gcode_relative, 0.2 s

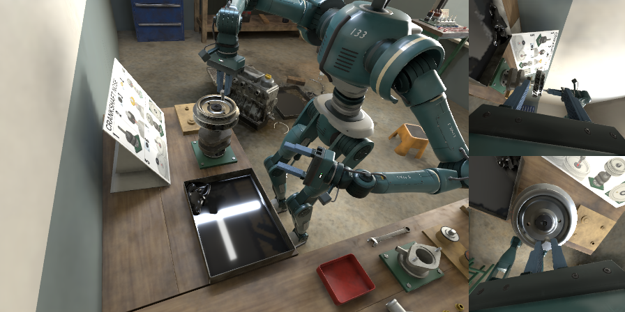R 504 -29 271, 0 0 -100, 59 -81 0, 18. L 415 266 222, 73 -68 0, -3 -2 100, 66. Base. Camera 766 668 699, -31 -64 -70, -93 34 11

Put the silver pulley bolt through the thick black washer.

T1 G91 G1 X0.0 Y1.6 Z0.8 A0.2 B0.0 C0.4 S0.5
